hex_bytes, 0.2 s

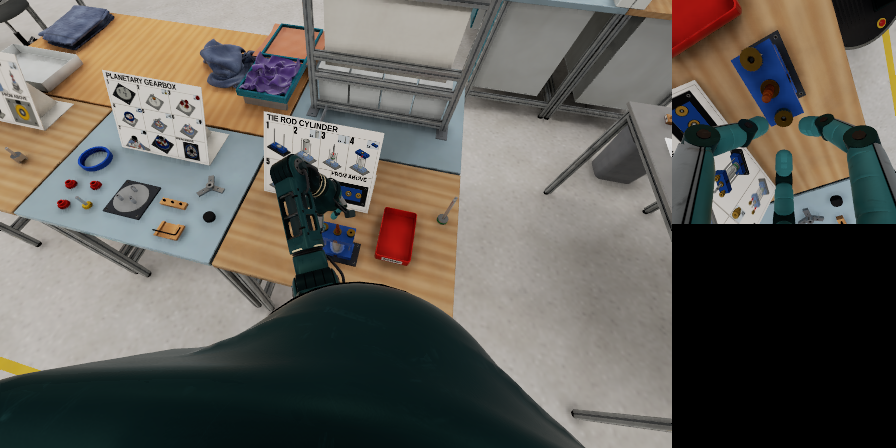R -33 710 424, 0 100 0, -94 0 -33, 36, tips 0 -27 152, 22 13 152, -22 13 152. Base. Camera 1720, 0 87 50, 100 0 0

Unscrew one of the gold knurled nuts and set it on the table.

7FC80D89180480782ABED800800800800800800800800800800800800
